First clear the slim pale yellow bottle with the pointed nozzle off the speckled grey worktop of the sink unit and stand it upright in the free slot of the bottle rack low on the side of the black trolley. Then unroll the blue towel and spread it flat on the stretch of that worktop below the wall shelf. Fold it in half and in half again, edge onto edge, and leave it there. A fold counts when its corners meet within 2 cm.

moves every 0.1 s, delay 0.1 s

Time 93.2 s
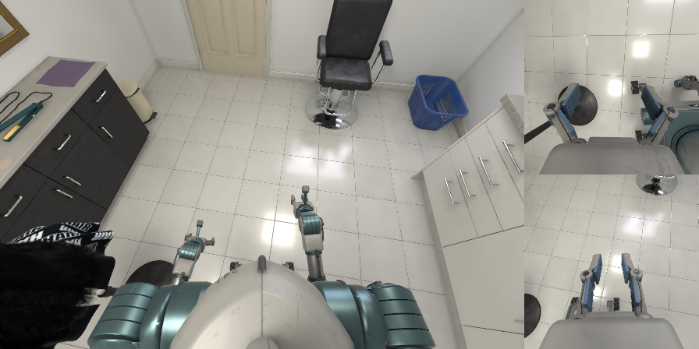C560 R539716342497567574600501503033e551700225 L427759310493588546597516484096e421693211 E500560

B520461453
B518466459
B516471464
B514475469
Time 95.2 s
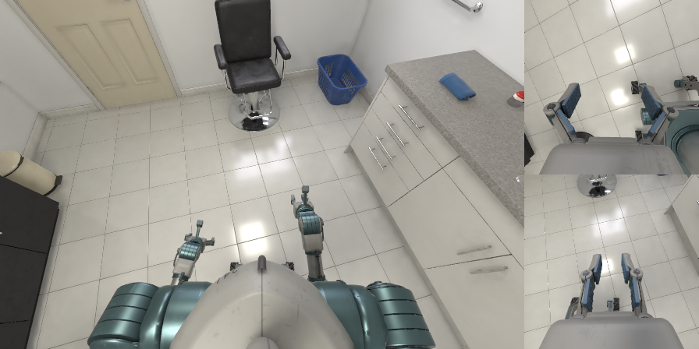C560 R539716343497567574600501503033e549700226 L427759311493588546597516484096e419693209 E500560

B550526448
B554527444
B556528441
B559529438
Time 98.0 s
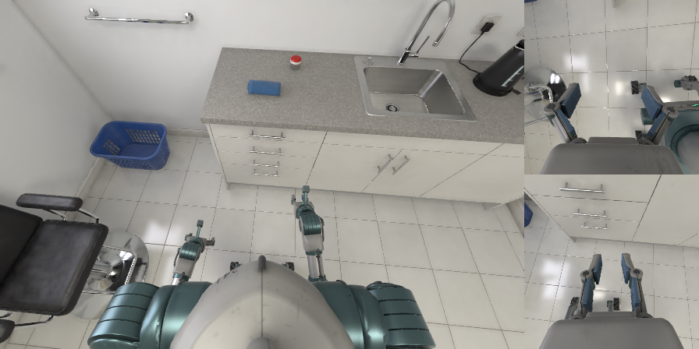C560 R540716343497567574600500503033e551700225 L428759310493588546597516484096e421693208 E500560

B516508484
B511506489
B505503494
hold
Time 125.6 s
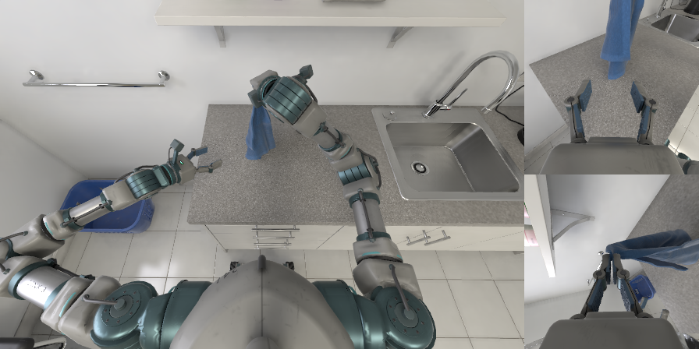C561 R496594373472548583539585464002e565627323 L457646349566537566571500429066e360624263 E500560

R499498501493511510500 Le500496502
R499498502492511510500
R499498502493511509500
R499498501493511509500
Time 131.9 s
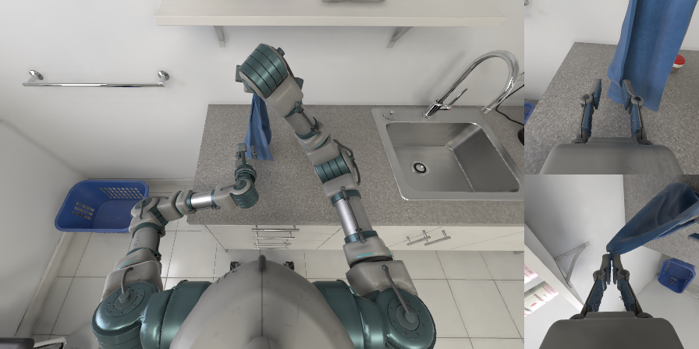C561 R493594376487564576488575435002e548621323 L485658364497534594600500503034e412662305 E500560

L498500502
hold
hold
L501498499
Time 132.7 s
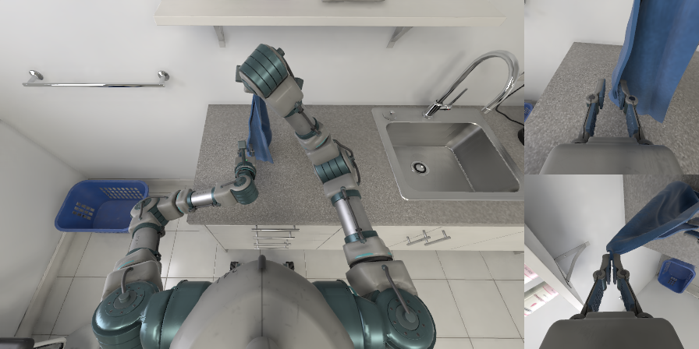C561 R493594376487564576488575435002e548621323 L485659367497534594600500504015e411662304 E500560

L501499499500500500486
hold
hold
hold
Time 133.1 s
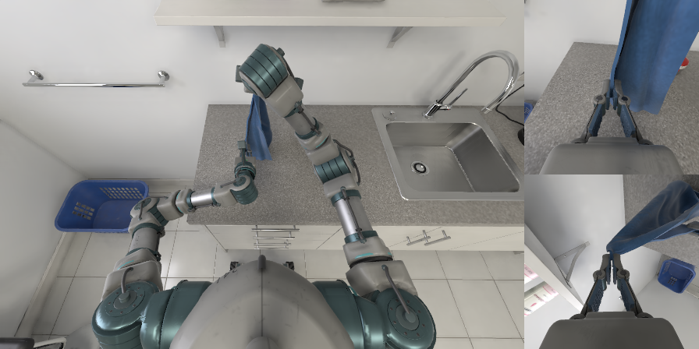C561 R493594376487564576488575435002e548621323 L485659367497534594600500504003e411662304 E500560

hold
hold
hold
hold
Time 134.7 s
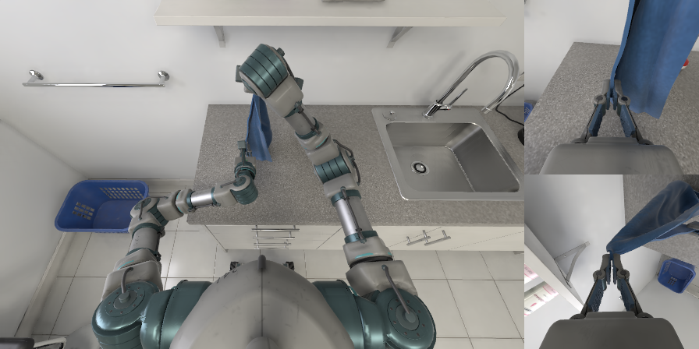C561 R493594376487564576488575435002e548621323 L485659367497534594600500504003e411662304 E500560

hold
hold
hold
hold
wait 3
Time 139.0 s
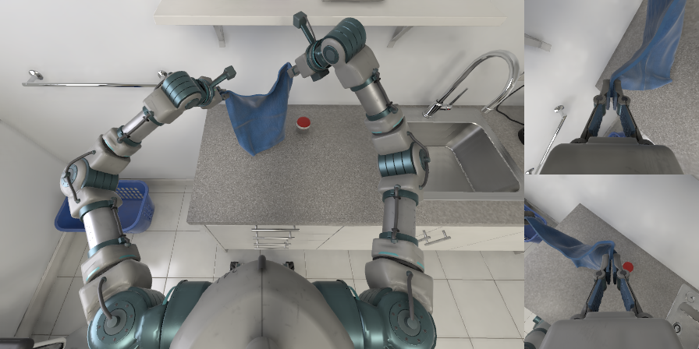C561 R523599393468572562578482560002e587611318 L468618391527565571545557431003e394615310 E500560

R506500503503489489500 L498488504499505505500
R506500502503489490500 L498489504499505506500
R506499502503489490500 L498489504499505506500
R506499503503490490500 L498489503499505505500
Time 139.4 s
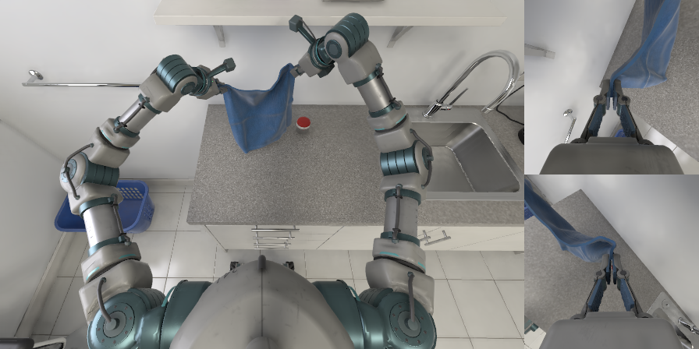C561 R526600395469574560562468571002e587609318 L467613394527569568535558427003e396611311 E500560

R506500502503490490500 L499489503499506505500
R506500502503490490500 L498489503499505505500
R506499502503490491500 L498490503498505505500
R505499502503490491500 L499490504499505505500
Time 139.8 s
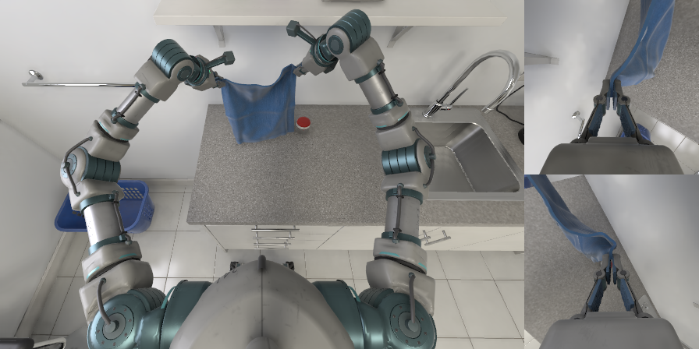C561 R528600397471576558545457578002e587607318 L466610396527572564525559423003e399607313 E500560

R505500502503490491500 L499490504499505505500
R505500502503491491500 L498490503499504505500
R505499502502491491500 L498490502499504504500
R505499501502491492500 L498491502499504504500
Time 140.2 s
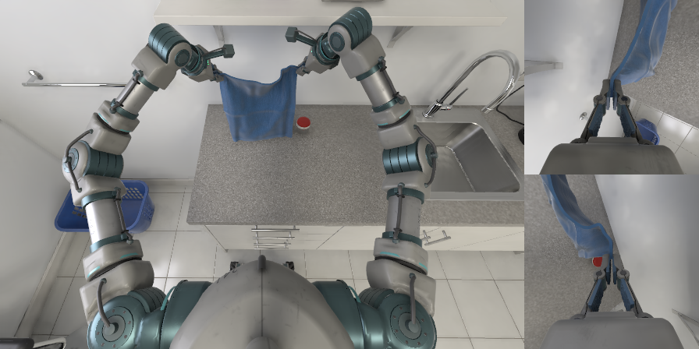C561 R530601399473577557528449582002e587606318 L465606398526575561516559421003e402603314 E500560

R504499501503492492500 L498491503499504504500
R505500501503492492500 L499491503499505505500
R505500501502492492500 L499492502499504504500
R505499501502492493500 L499492502500503504500
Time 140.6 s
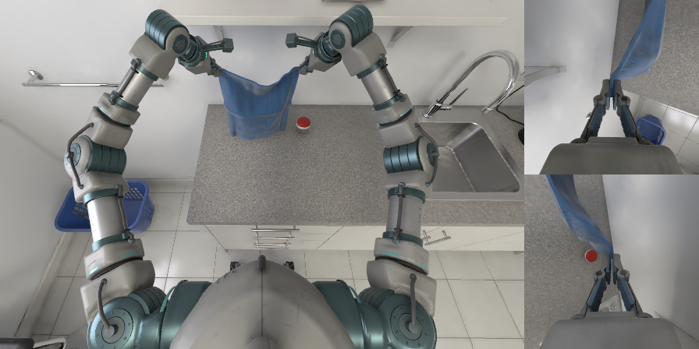C561 R532601400475579557511444582002e587604317 L464603400525578557507558419003e405600315 E500560

R502498500 L500494501500502502500
R501498499 L500497499500501501500
hold
hold
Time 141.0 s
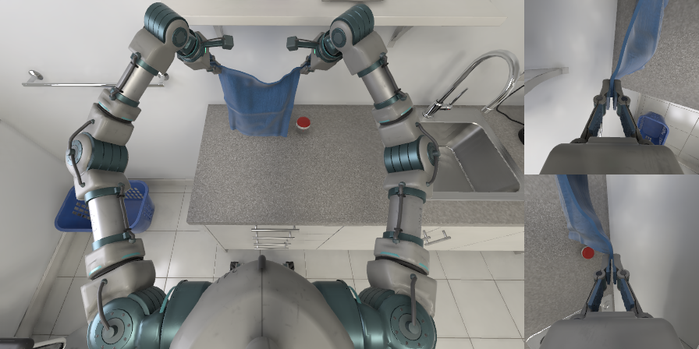C561 R533601400476579556504443582002e587604317 L464601400524579557503558418003e407598315 E500560

hold
hold
L499499498
R499498498 L498499498
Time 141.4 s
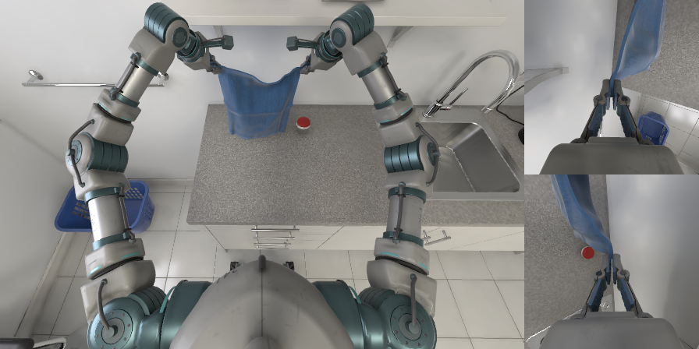C561 R533601400476579557504443582002e587604317 L464601400524579557504558418003e407598315 E500560

hold
hold
hold
hold
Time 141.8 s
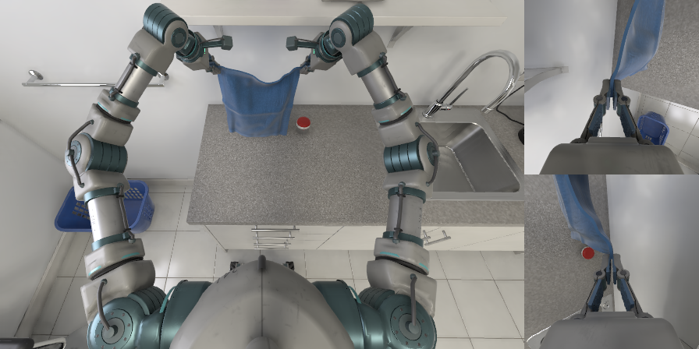C561 R532601400476579557504443582002e587604317 L463602400524579557504558418003e407598315 E500560

hold
hold
hold
hold
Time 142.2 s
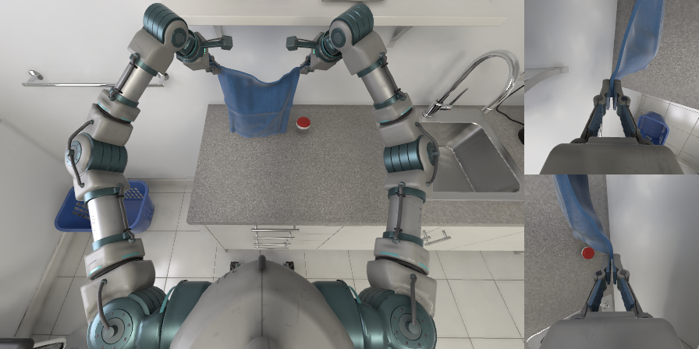C561 R532601400476579557504443582002e587604317 L463602400524579557504558418003e407598315 E500560

hold
hold
hold
hold
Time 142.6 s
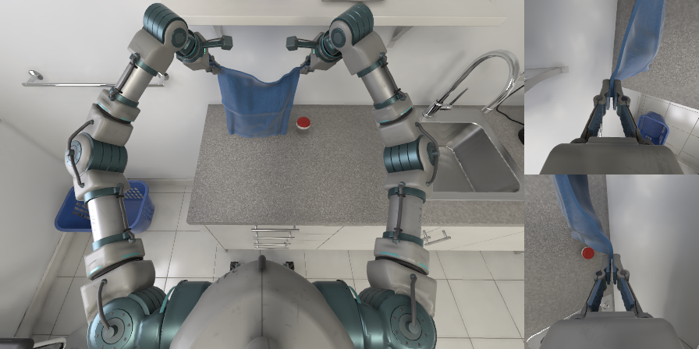C561 R532601400476579557504443582002e587604317 L463602400524579557504558418003e407598315 E500560

hold
hold
hold
hold
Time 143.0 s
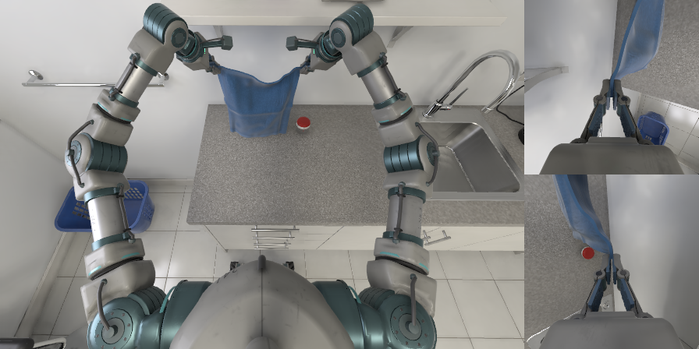C561 R532601400476579557504443582002e587604317 L463602400524579557504558418003e407598315 E500560

hold
hold
hold
hold
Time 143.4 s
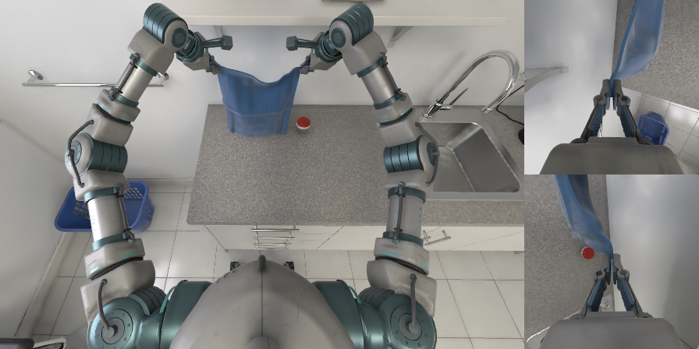C561 R532601400476579557504443582002e587604317 L463602400524579557504558418003e407598315 E500560

hold
hold
hold
hold
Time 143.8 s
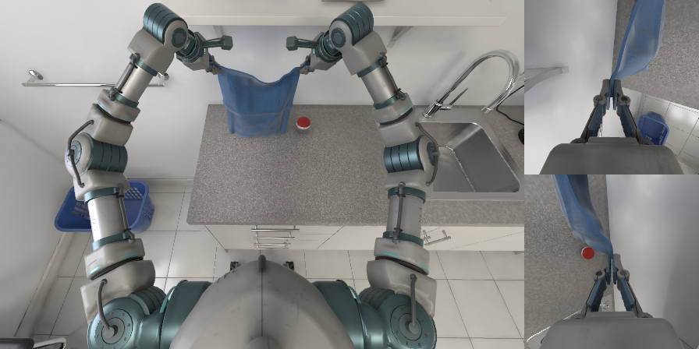C561 R532601400476579557504443582002e587604317 L463602400524579557504558418003e407598315 E500560

hold
hold
hold
hold
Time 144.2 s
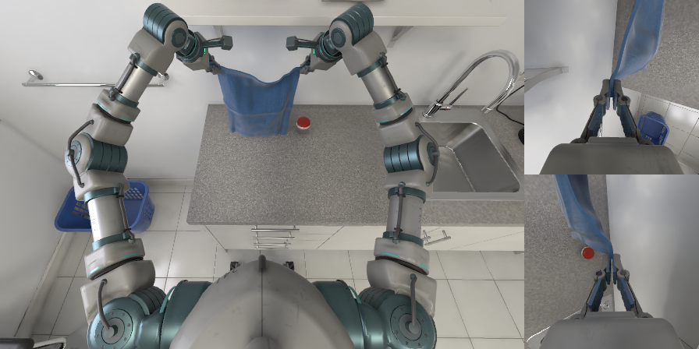C561 R532601400476579557504443582002e587604317 L463602400524579557504558418003e407598315 E500560

R501521493498499499500e507511500 L499520494498501500500e494509499
R503543487496499499500 L497542488496501501500
R503552484495500499500 L497551484495500501500
R503548481495500499500 L498548481495500501500
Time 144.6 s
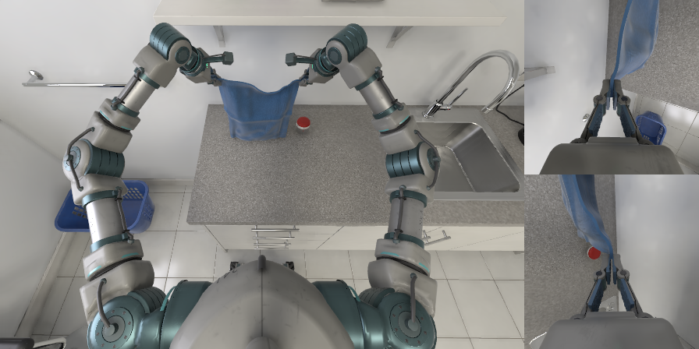C561 R533613397477581554503445584002e591609317 L462613398524581554503555417003e403603314 E500560

R502545477495499499500 L498545478495500501500
R502543475495499499500 L498543475495501501500
R501542473495500499500 L499541474495501501500
R501540473495500499500e513519490 L500539473494500501500e487516492
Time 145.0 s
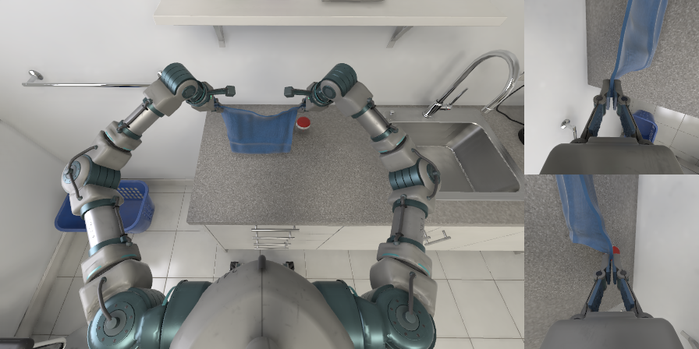C561 R534631389478584549502450587002e598621313 L462631390523584549502550414003e395614311 E500560

R501538472495499499500 L500538472494500501500
R501535471495499499500 L500535471495501501500
R500534469495500499500 L500534470496501501500
R500532469495500499500 L499532470496500501500
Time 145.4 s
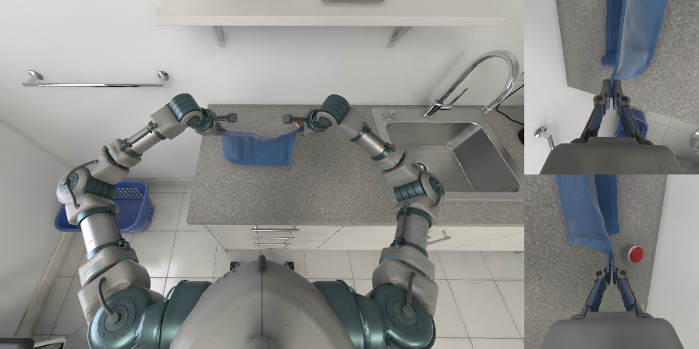C561 R534648378479587544501455589002e605630308 L461648378522587543501544410003e389621307 E500560

R501530469495500499500 L499531469495500501500
R500529468495499499500 L500528469495500501500
R500526468496499499500 L501526469495500501500
R500525468496500499500 L501525468496500501500
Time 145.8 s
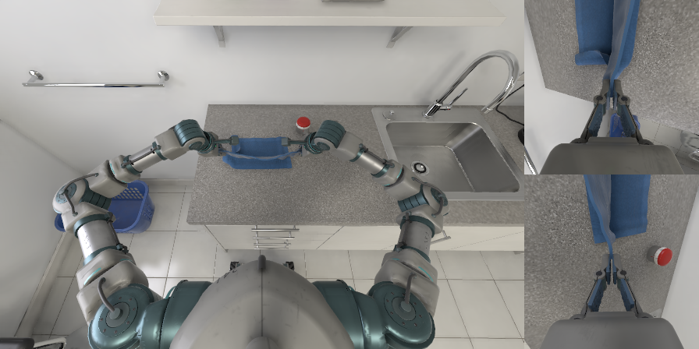C561 R534663363480590538501462592002e610636302 L461664364520590538501538408003e384627302 E500560

R500523468496500499500 L501523468496501501500
R500521468496500499500 L500521468496500501500
R500519468496500499500 L500520468496500501500e493505492
R500518468496499499500 L500518468496500501500
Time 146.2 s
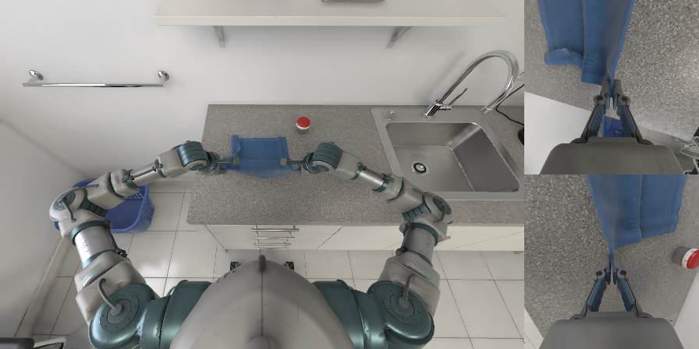C561 R534674350481592533500466594002e614641297 L461674350519592533501534406003e380631298 E500560

R501516468496499500500 L501515468496500501500
R500514468496500500500e506503491 L500514469496501501500
R500512469496500499500 L500513469496501500500
R500510469496500499500 L501511469496500500500
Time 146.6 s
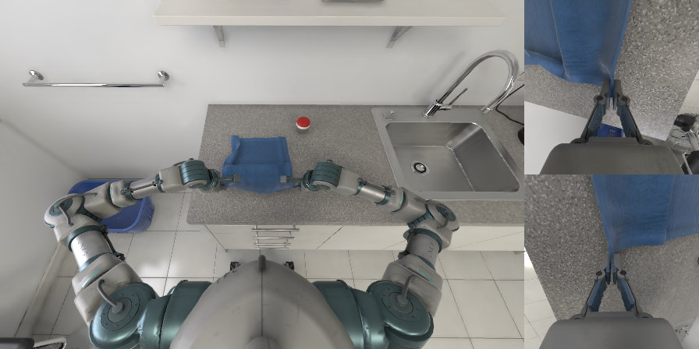C561 R534681337482594529500471596002e617644293 L461681337518594528500529404003e377634294 E500560

R500509469496500499500 L500509469497500501500
R500507472 L500507472497500501500
R500503482498500500500 L500503482
L500500493
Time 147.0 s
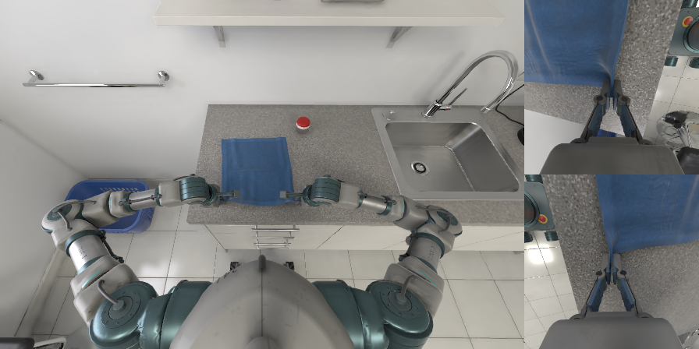C561 R534685325483595525500475597002e619646290 L461685325517595525500525403003e375636291 E500560

hold
R500499500
hold
hold
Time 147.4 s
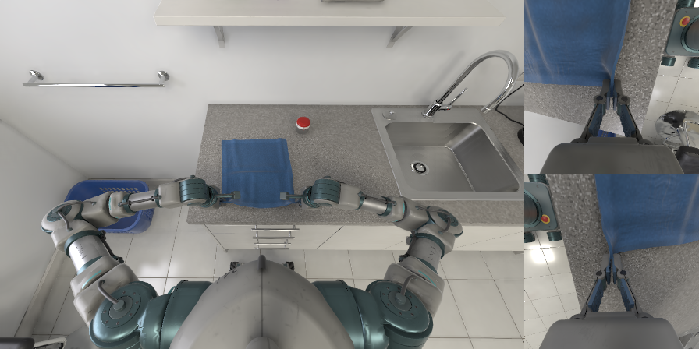C561 R534685324483596524500476597002e619646289 L461686324517595524500525403003e375636290 E500560

R500499497495500500516 L501498497495500500515
R500498495490500500530 L501498495490500500529
R500495493486500500500 L500495493486500500500
R501490492486500500519 L499490492485500500512
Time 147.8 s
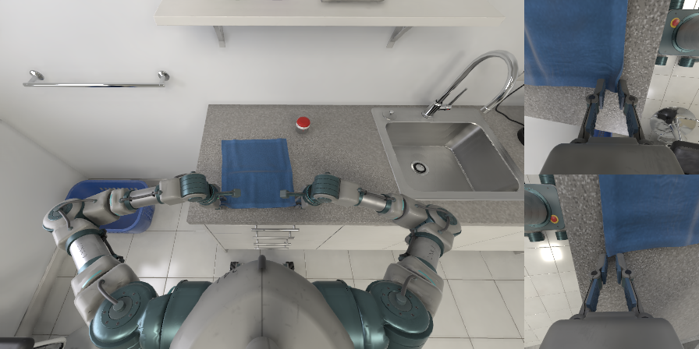C560 R534685323483597517500482598013e619646290 L462685324517597517500518402021e376636292 E500560

R503479501491500500500 L497479500490500500500
R506469512496500499500 L495469511
R507466519 L493466518
R508467522499500499500 L492467522499500501500
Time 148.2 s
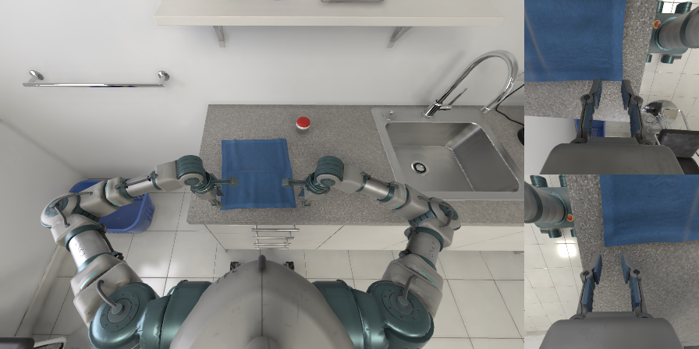C561 R536675325483599503500497600032e617642294 L460676326517598503500503400033e377632294 E500560

R508470525 L491470525499500501503
R509473528500500499503 L491472527
R509476530 L491475529500500501500
R509477531500500499504 L492477531e510488512
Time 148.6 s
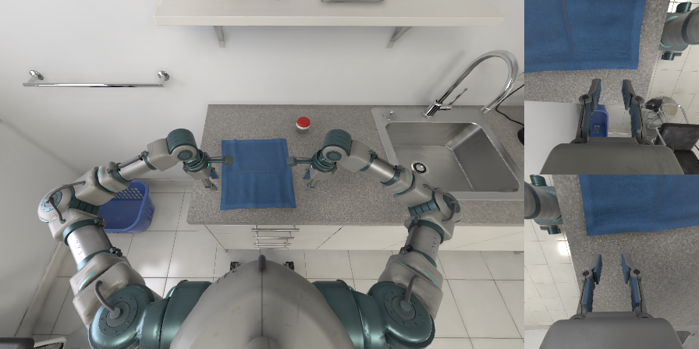C561 R539663337484599502500498600035e615636298 L456663337517599502500502400036e379626297 E500560

R508481533e490485513 L492481533500500501500e512488513
R507484534500500499500e492479512 L492484534
R507487536e489481513 L494487536500500501503
R506490537500501499500 L495490537
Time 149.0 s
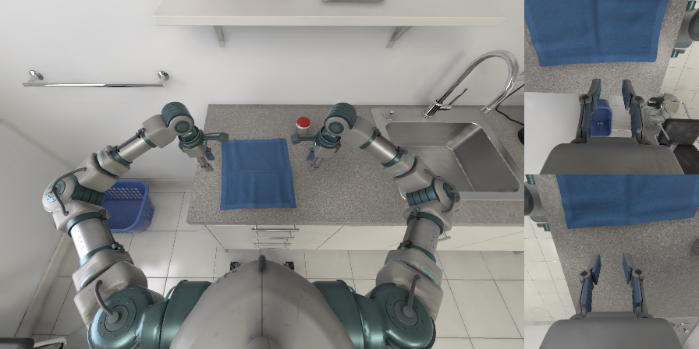C561 R543655352485599501499499600037e612628303 L453656352516599501500501400036e383621302 E500560

R505494538 L496494537
R504497538500500499503 L496497538500500501500
R502500538 L497499538
R501502535 L499501535
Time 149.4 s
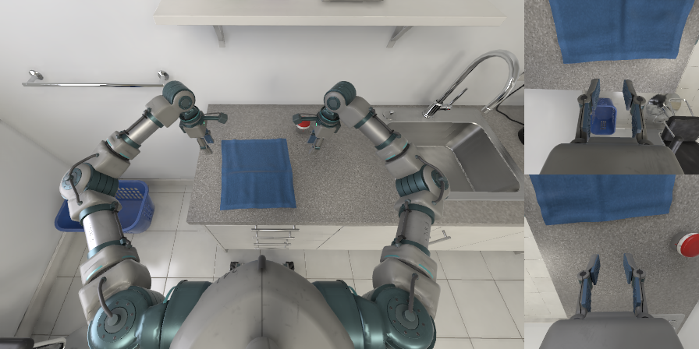C561 R545653368486599499500501600040e604624309 L451654369515599499499499400039e391619309 E500560

R501501522 L500502522
hold
hold
hold
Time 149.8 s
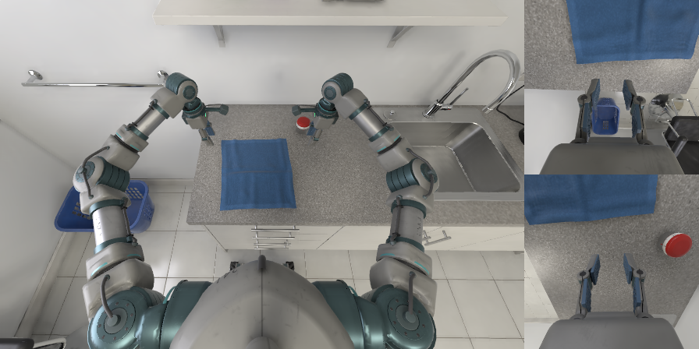C561 R545654376486599499500501600040e598623312 L451655376514599499499499400039e398618312 E500560

hold
B506500500
B513500500
R500500501 B515500500
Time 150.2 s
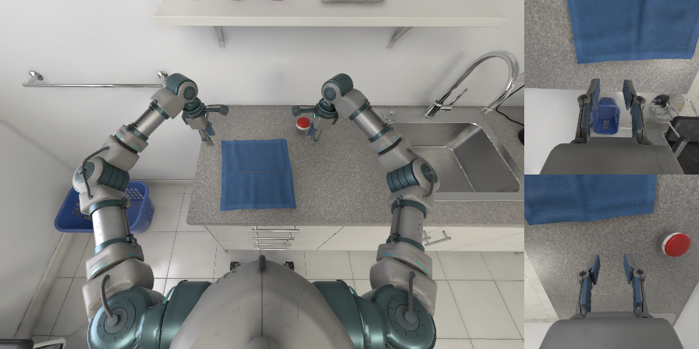C560 R545654377486599501500499600040e598623313 L451654377514599501500501400039e398619313 E500560

L500500502
hold
hold
hold
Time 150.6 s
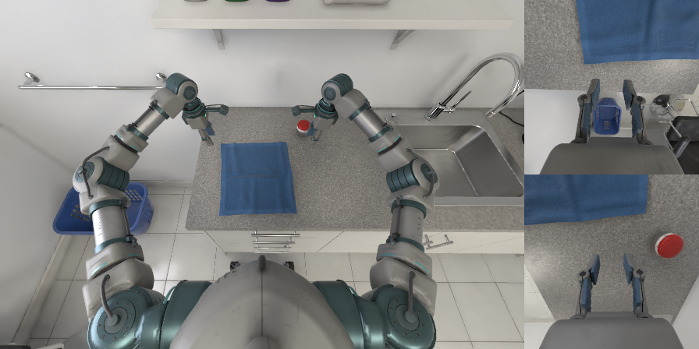C561 R545655376486599500500500600040e598623312 L451655376514599500500500400039e398618311 E500560

hold
hold
hold
hold
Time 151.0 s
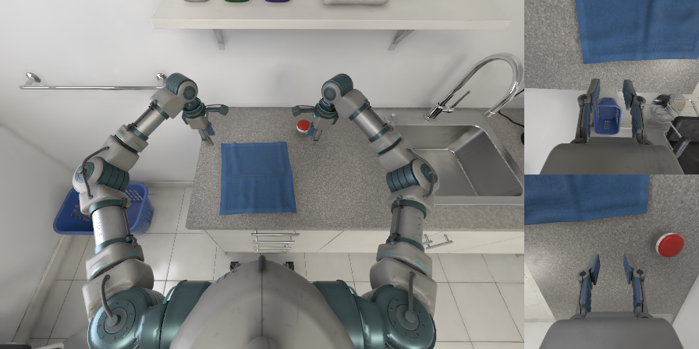C561 R545655376486599500500500600040e598623312 L451655376514599500500500400039e398618312 E500560

R498499499 L501499499
R487507511500499499500 L504508511500499501500
R475517523500498497500 L509519524500498503500
R470523529500498497500 L511526529500498503500
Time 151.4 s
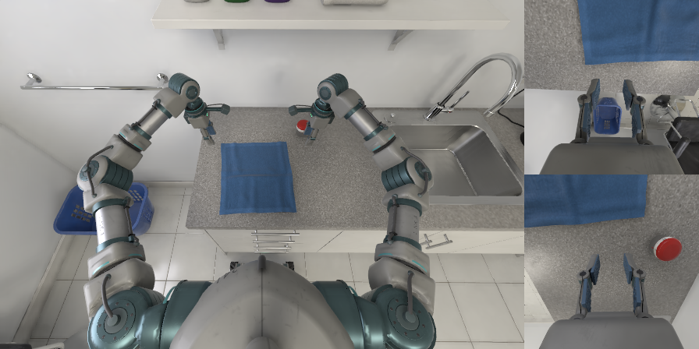C560 R541657380487599500499500600040e595623315 L452657380513599500501500400039e399619314 E500560

R470525528501498497500 L510527528500498503500
R472526525501498497500 L509528523501498503500
R475529522502498497500 L508530519501498503500
R480536517502498497500 L506534514501497503500
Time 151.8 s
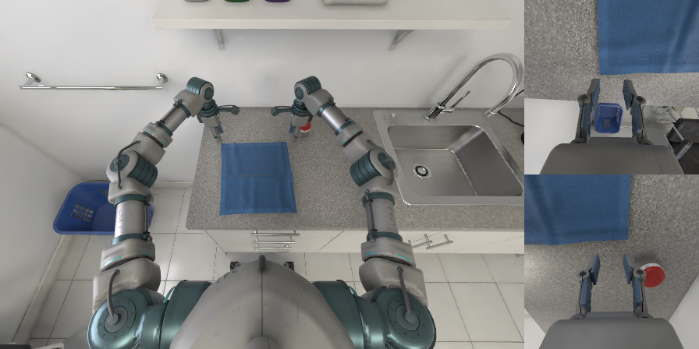C561 R529669391491600499496501600040e575624321 L456670391509600500503499400039e413622319 E500560

R486539512501498497500 L504536509501498503500
R493532505501499498500 L502530504501499502500
R498522500 L501521500
R501516498 L501515498
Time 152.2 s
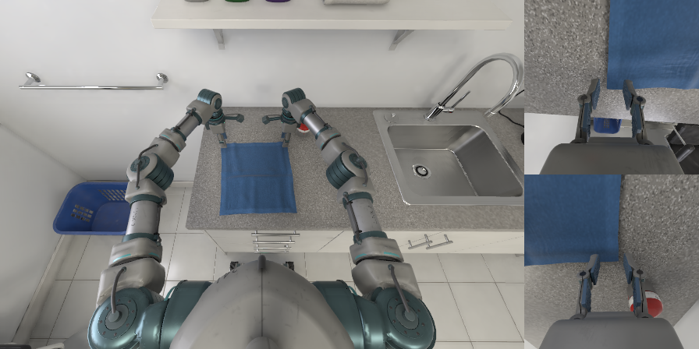C561 R524684396495600499494501600040e560628322 L457684395506600500506500400039e423627321 E500560

R502513497 L501512497
R501507497 L500507498
hold
hold
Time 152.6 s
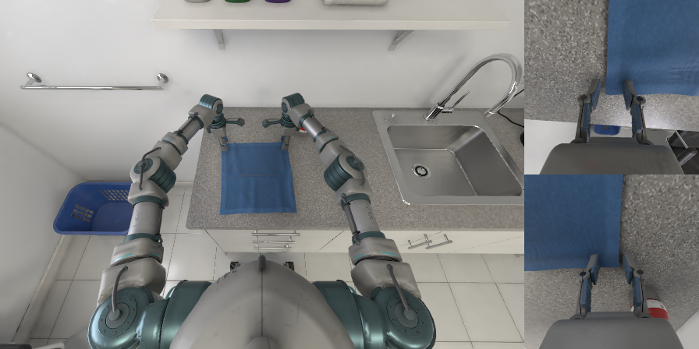C560 R524687397495600499494500600040e559630323 L457688396506600501506500400039e423630322 E500560

hold
R501502499501500500491 L500501499500500501492
R501501498501500500481 L500501498500500501483
R501501497 L500500497
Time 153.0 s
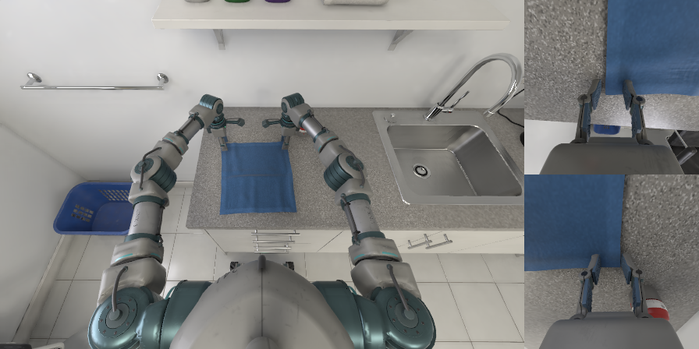C560 R524687397495600499494500600030e559630323 L457688396505600500506500400033e424630322 E500560

R501501497501500500490 L500501497501500500490
R501501496 L500502496500500500490
R501502496500500501493 L500502496500500500492
R501503495500500501494 L501502496500500500494
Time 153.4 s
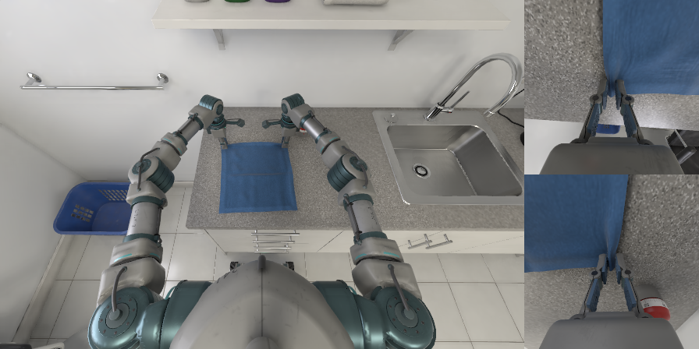C561 R524687396495600500494499600010e561631323 L457688395505600500506500400010e422630321 E500560

R501503495500500500500 L501503496
Le501499500
hold
hold
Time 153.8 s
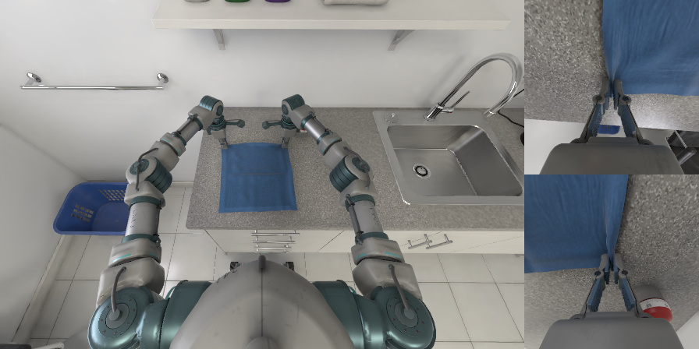C561 R524687395495600500494499600005e563632322 L458688394505600501506501400005e421630321 E500560

hold
R501487489e512495500 L501487489
R502472480 L501471480
R503463475 L502462475
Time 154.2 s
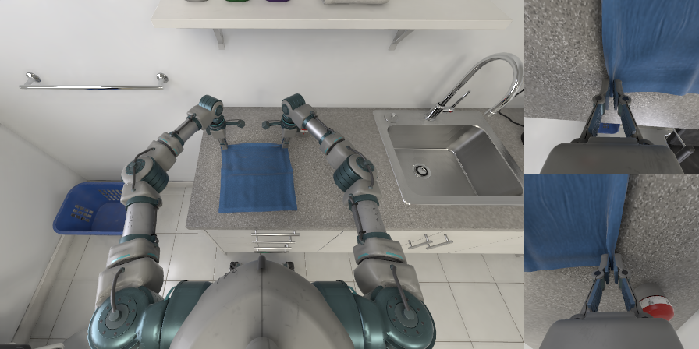C561 R524685393495600500494500600005e566631322 L458686392505600500506500400005e419629320 E500560

R503462472 L503463473
R503465471 L503465472
R503469471 L503468472
R503472470 L503472470
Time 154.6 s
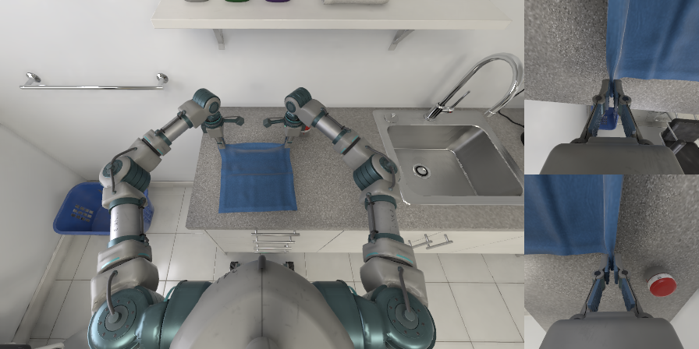C561 R525669381495600501494499600005e579628320 L459670380505600501506501400005e408625317 E500560

R504475468 L503475469e485491493
R504479466 L503478467
R504482465499500501500e521490493 L504481466
R504488464e521487493 L504486464
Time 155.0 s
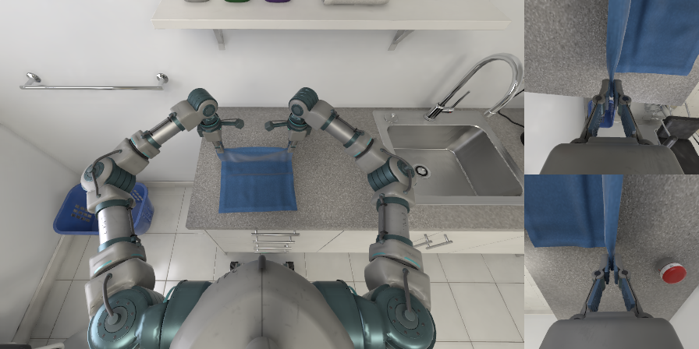C561 R527660368495600501494499600005e588626317 L460661367505600501506501400005e400621314 E500560

R505492465e519493492 L504491465
R504497465 L504497465
R504502465 L504502466
R504507467 L504507467
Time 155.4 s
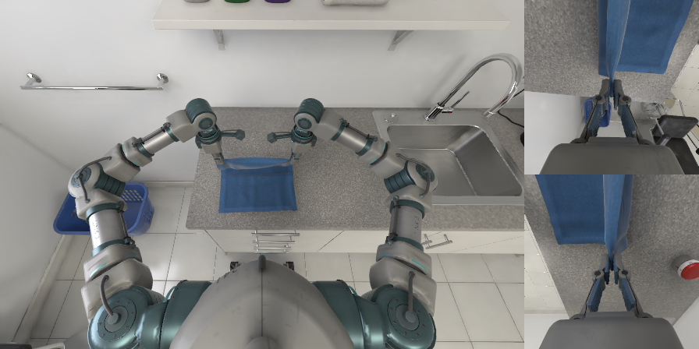C561 R528659354495600501494499600005e597624314 L461659353505600501506501400005e394621310 E500560

R504510469 L503510469
R503513471 L503513472
R503516473 L502516474
R502518477 L502517476
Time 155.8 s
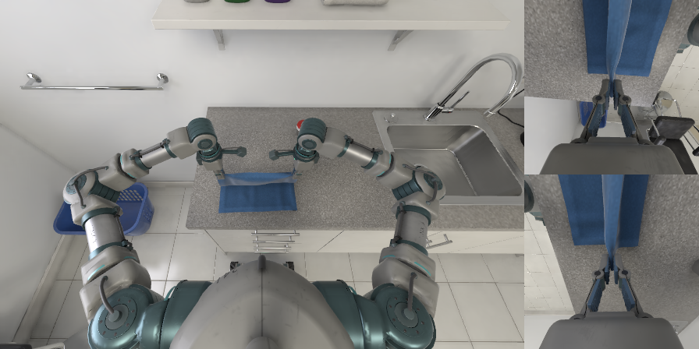C561 R529663342495600501494499600005e603628309 L462663342505600501506501400005e390625307 E500560

R502519478 L502519478
R502519480 L502520481
R502520482 L502520482
R501520484 L501520484
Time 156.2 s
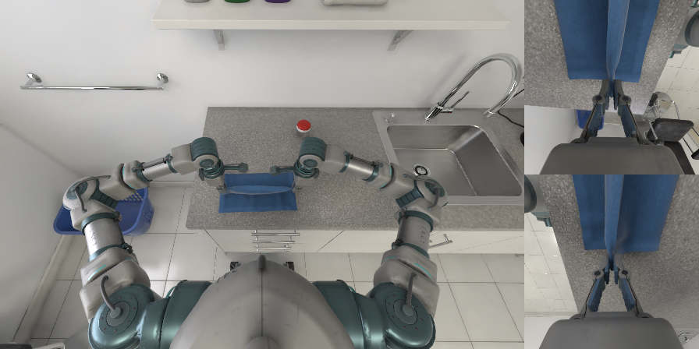C561 R530673332495600500494499600005e607632306 L463673332505600501506500400005e387629304 E500560

R501520485 L501520486e495508495
R501520486 L501520487
R501518488 L501518488
R501510493e503503497 L501510492
